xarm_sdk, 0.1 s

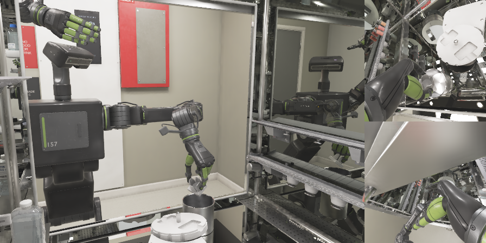R 290 105 1496, -5 95 -32, 99 -1 -17, 96, tips 15 -12 123, 21 106 124, 4 106 125, -13 107 122, -28 104 102. L 433 387 1013, -15 -5 -99, -92 -35 16, 24, tips 16 -20 124, 14 -72 126, 7 -45 63, -10 -43 56, -22 -42 51. Camera 1166 13 1359, -90 40 -17, 40 91 0
right.set_servo_cartesian([290.4, 104.9, 1496.3, -152.1, -69.0, 63.2])
right.set_gripper_position(850)
right.move_thumb(14.9, -11.9, 123.1)
right.move_index(21.1, 105.6, 124.2)
right.move_middle(3.9, 106.2, 125.3)
right.move_ring(-12.6, 106.7, 121.6)
right.move_little(-28.2, 104.3, 102.2)
left.set_servo_cartesian([433.1, 386.7, 1012.7, 171.0, 0.5, -69.3])
left.set_gripper_position(209)
left.move_thumb(15.5, -19.6, 124.1)
left.move_index(14.4, -71.7, 125.7)
left.move_middle(6.6, -44.8, 62.9)
left.move_ring(-9.7, -43.2, 55.8)
left.move_little(-21.9, -42.0, 51.2)

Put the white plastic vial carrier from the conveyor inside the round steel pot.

right.set_servo_cartesian([290.9, 104.6, 1496.1, -152.2, -69.1, 63.3])
left.set_servo_cartesian([432.4, 386.1, 984.3, 170.9, 0.4, -69.4])
left.set_gripper_position(75)
left.move_thumb(14.6, -31.6, 122.1)
left.move_index(16.0, -59.6, 123.4)
left.move_middle(6.6, -44.8, 62.8)
left.move_ring(-9.8, -43.4, 55.6)
left.move_little(-21.2, -41.2, 51.9)
